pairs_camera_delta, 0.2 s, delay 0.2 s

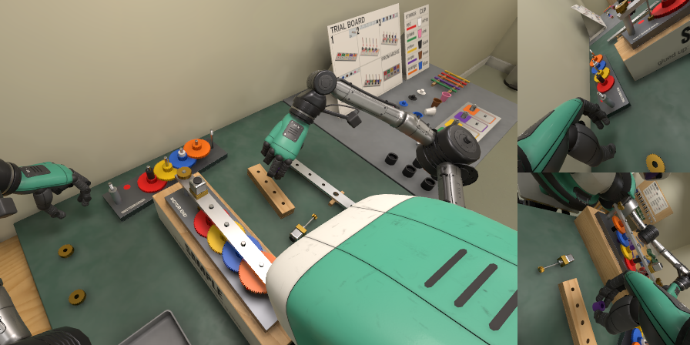R 44 -7 696, -30 55 78, -41 66 -62, 10, tips 16 33 124, 24 60 126, 7 57 125, -10 42 58, -22 41 53. L -407 73 627, -8 66 75, -60 57 -57, 33, tips 15 -22 125, 24 -70 125, 7 -71 126, -10 -40 66, -21 -39 59. Base. Camera 621, 8 -66 -75

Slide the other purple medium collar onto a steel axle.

R: position x=-1 y=-5 z=+2 rotation rx=-0.4 ry=+1.6 rz=+1.7 grip=-10 thumb thumb_x=+0 thumb_y=+6 thumb_z=-2 index index_x=-1 index_y=-4 index_z=-1 middle middle_x=+0 middle_y=-2 middle_z=-1 ring ring_x=+0 ring_y=+0 ring_z=+0 little little_x=+1 little_y=-1 little_z=+0 | L: position x=+0 y=+0 z=+0 grip=+1 thumb thumb_x=+0 thumb_y=+0 thumb_z=+0 index index_x=+0 index_y=+0 index_z=+0 middle middle_x=+0 middle_y=+0 middle_z=+0 ring ring_x=+0 ring_y=+0 ring_z=+0 little little_x=+0 little_y=+0 little_z=+0 | base forward=+0 left=+0 turn_left=+0.0
